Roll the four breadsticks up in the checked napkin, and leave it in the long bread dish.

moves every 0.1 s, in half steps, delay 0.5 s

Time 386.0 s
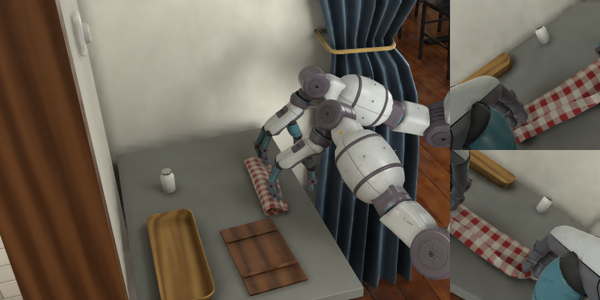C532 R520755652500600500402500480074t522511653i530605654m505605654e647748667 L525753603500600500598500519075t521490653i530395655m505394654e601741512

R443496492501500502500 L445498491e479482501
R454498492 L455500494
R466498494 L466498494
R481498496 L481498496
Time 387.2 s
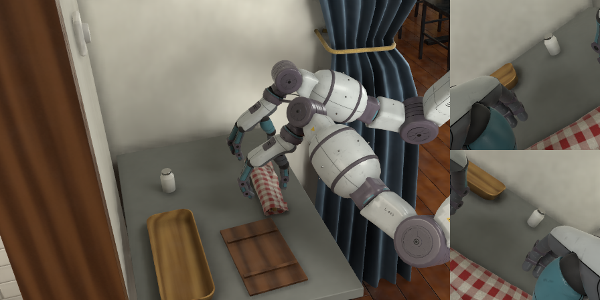C532 R500749649500600500402500481074t522511653i530605654m505605654e627741663 L506749600500600500598500519075t522490653i530395655m505394654e592733514

R481530496501500497500 L489530498500498496500
R490526497 L496528500
R500522500500500500500 L505524502502500499500
R507516502 L511518502
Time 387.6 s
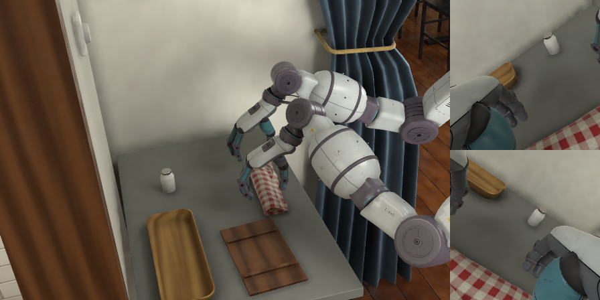C532 R499751649501600500402501481074t522511653i530605654m505605654e626741663 L505751600501600500598499519075t522490653i530395655m505394654e592733514

R510512503 L513512501
R511512502 L513510501
R511512502 L514512503
R511508502 L514512503
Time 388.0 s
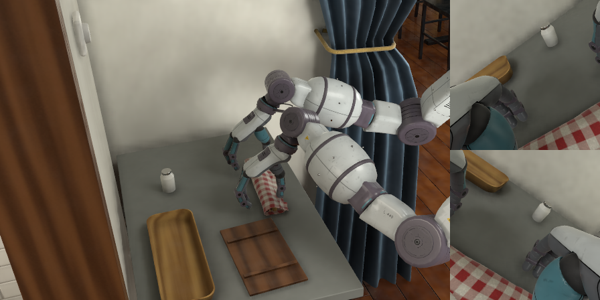C532 R496757648504600501402504481074t522511653i530605654m505605654e624740661 L503757600504600500598496520075t522490653i530395655m505394654e593734515

R510504503 L514508503e504502494
R507504502 L509504501
hold
hold
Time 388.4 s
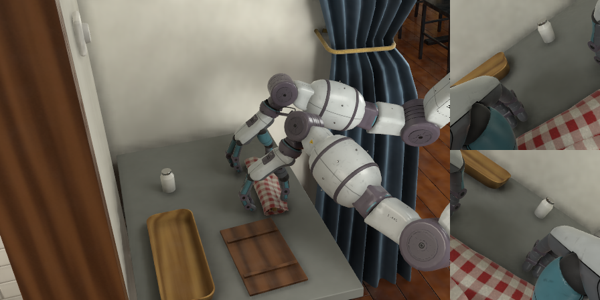C532 R498760648503600501402503481074t522511653i530605654m505605654e627742661 L506760600504600501598496520075t522490653i530395655m505394654e595736515

hold
hold
hold
Rt500505500i500496500m500497500 L502500499498500501500t500496500i500504500m500503500
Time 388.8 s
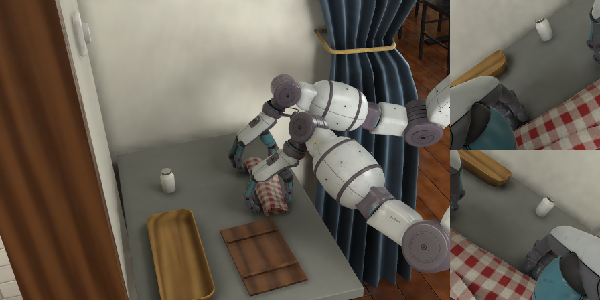C532 R500761649503600501402503481074t522511653i530605654m505605654e629743662 L509761601504600501598496520075t522490653i530395655m505394654e597737514

R503500501499500503500t500508500i500492500m500493500 L503502501499500503500t500492500i500507500m500507500
R505502502500500504500t500511500i500489500m500490500 L505502502500500504500t500489500i500510500m500510500
R507502502t500511500i500489500m500489500 L507500502t500488500i500511500m500511500
R507498502t500510500i500489500m500489500 L507500502t500490500i500512500m500511500
